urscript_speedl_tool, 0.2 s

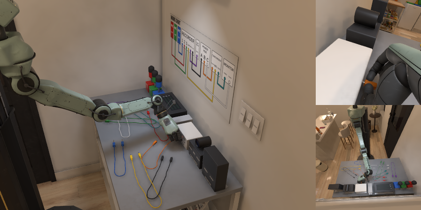R 111 1066 1362, 38 92 6, 27 -5 -96, 1, tips 21 41 128, 24 67 131, 8 55 75, -13 52 68. Base. Camera 1894, -1 52 85, 100 1 0

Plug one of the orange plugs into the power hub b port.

speedl(in_tool([0.008, 0.001, 0.004, 0.00, 0.00, 0.00]), a=5)
rq_move(255)
set_thumb([0.000, 0.000, 0.000])
set_index([0.000, 0.000, 0.000])
set_middle([0.000, 0.000, 0.000])
set_ring([0.000, 0.000, 0.000])
set_base([0.000, 0.000, 0.00])
